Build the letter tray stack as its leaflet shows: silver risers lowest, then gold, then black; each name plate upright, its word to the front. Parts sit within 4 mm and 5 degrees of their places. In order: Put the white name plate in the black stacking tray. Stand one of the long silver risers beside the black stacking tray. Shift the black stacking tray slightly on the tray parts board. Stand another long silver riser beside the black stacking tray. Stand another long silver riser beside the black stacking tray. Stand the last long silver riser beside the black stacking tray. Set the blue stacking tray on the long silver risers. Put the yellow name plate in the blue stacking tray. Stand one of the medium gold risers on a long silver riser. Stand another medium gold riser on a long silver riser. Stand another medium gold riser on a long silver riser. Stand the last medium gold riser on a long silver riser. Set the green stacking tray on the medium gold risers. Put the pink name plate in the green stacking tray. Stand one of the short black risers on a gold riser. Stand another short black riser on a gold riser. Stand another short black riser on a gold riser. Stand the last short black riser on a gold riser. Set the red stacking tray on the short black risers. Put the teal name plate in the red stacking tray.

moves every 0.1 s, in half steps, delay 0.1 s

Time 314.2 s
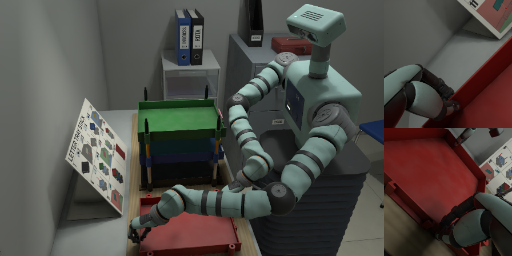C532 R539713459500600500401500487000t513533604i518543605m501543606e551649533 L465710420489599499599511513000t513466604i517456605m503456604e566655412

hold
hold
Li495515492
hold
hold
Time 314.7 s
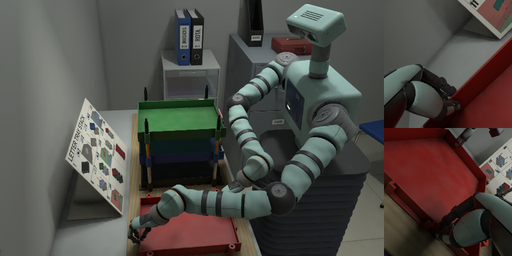C532 R539713459500600500401500487000t513533604i518543605m501543606e551649533 L465710420489599499599511513000t514467604i520457605m503456604e566655412

hold
hold
Rt502521491m503491495
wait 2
R502492504 L503490502
R500488503 L502486501
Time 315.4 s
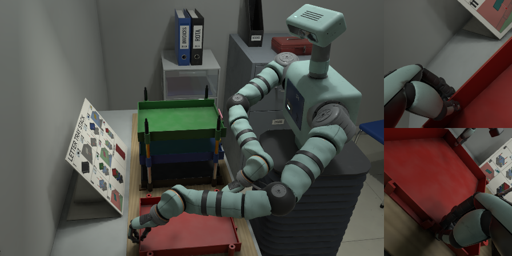C532 R539713459500600500401500487000t513533604i518543605m505543606e551649534 L465710420489599499599511513000t514466604i519457605m503456604e566655412

R502480501m499492496 L503478502
R503474502 L506472502
R502466504 L503464502
R500456503 L502456501
R500448500e491464498 L503450502
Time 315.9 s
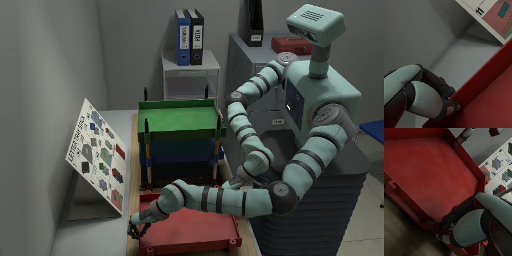C532 R539707459500600500401500487000t513533604i518543605m503543606e550647534 L465704420489599499599511513000t514466604i519457605m503456604e566653410

R502444501m501491495e490458497 L503444502
R503436502e489462501 L504434501
R502430504e489464504 L503426502
R499420504 L499416504t502482492m501506497
R498412506 L495410509
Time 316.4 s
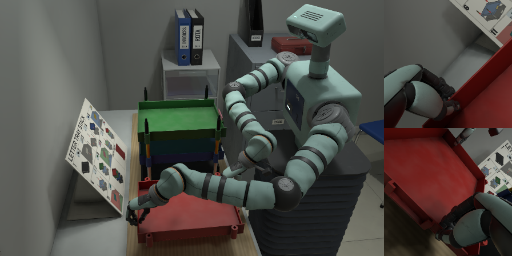C532 R539691459500600500401500487000t513533604i518543605m504543606e546636535 L465688420489599499599511513000t514466604i519457605m503456604e566646407

R492412507 L493412509
R487414507t503522490 L487416510
R484416508 L484416513m500504497
R484416508 L484414513
R485414509 L486412512
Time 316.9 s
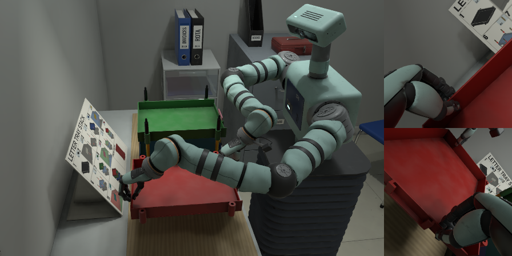C532 R535668460500600500401500487000t513533604i518543605m504543606e544623537 L461665422489599500599511513000t514466604i519457605m505455604e562636409

R487412510 L488412508
R492412507 L495410506
R498412503 L501410506e483452518
R500412503 L503412505
R500412503 L503412505
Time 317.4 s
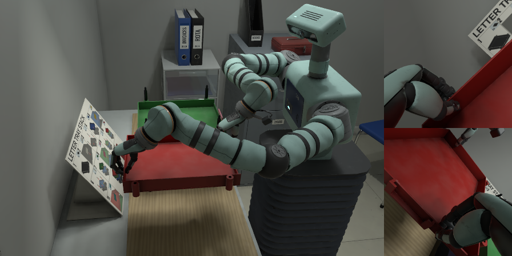C532 R532642461500600500401500487000t513533604i518543605m504543606e545606538 L458639423489599500599511513000t514466604i520456605m505455604e555622415

R501416508e513462500 L504412508
R503422518e506474505 L503416515
R501440544e489478530 L503436541
R499462568e477470558 L503460567
R500478584e475462577 L501478582
